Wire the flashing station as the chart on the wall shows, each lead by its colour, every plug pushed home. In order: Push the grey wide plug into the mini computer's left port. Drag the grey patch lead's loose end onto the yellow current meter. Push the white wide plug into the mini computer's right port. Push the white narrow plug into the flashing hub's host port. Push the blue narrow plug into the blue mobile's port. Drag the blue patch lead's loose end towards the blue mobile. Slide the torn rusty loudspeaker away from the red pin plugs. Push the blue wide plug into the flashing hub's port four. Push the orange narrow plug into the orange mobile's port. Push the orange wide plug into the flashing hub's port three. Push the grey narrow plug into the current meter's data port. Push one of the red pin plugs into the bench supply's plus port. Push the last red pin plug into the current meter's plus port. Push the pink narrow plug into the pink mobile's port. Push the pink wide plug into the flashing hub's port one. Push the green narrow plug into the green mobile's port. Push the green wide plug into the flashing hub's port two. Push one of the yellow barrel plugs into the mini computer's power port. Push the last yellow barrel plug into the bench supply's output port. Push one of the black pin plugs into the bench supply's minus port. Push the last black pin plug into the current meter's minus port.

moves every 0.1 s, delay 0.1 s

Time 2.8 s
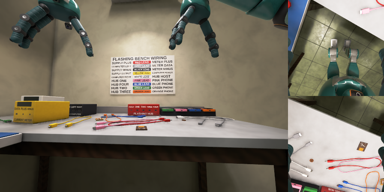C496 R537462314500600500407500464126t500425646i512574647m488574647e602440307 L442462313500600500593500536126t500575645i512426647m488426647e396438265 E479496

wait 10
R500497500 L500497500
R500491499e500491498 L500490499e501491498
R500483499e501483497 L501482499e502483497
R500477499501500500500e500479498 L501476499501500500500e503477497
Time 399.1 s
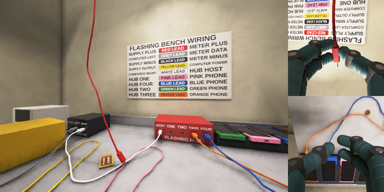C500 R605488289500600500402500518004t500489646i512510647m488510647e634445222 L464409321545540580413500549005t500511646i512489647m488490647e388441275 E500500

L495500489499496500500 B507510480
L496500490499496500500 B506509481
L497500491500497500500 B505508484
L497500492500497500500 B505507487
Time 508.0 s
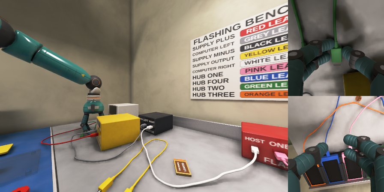C500 R621494231499600500442500582022t500480646i512519647m488519647e614452158 L438544368501600500594499535013t500517646i512490647m488484646e394457315 E536500

Lt500487495i500509496m500510497
Lt500490496i500507497m500508497
Lt500493497i500506498m500506498
L501497500
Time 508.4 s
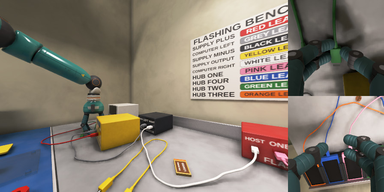C500 R621494231499600500442500582022t500480646i512519647m488519647e614452158 L438545368501600500594499535009t500514645i512490646m488486646e394457315 E536500

L501494500
L500492499
L499491499
L500491500
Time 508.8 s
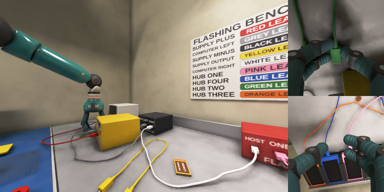C500 R621494231499600499442500582022t500480646i512519647m488519647e614452158 L438542368501600501594499535009t500515645i512490646m488486646e393456314 E536500

L501492500
hold
hold
hold
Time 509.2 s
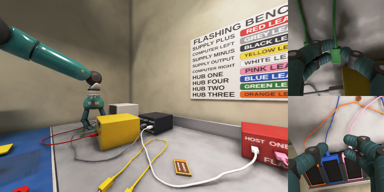C500 R621494231499600500442500582022t500480646i512519647m488519647e614452158 L439539368501600501594499535009t500515644i512490646m488486646e393456314 E536500

L500495500499499500500
L501488500497498499500
L502479499495495498500
L504473498494493497500
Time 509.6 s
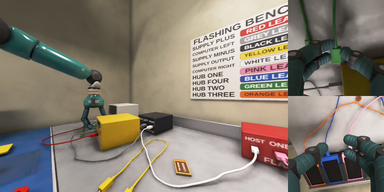C500 R621494231499600499442500582022t500480646i512519647m488519647e614452158 L439537368501600498593499536009t500515644i512490646m488486646e393456314 E536500

L506472495494492497500
L508474492494490497500
L510473489494488496500
L510472486494488495500
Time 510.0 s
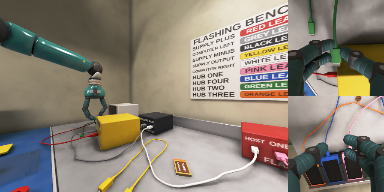C500 R621494231499600499442500582022t500480646i512519647m488519647e614452158 L441525365507599490588499548009t500514644i512491646m488486646e392455313 E536500

L512471484494488495500
L512473484494488496500t500498500
L512474485494488496500t500498501i500501500m500502500
L512474487494488495500t500502503i500500502m500500502
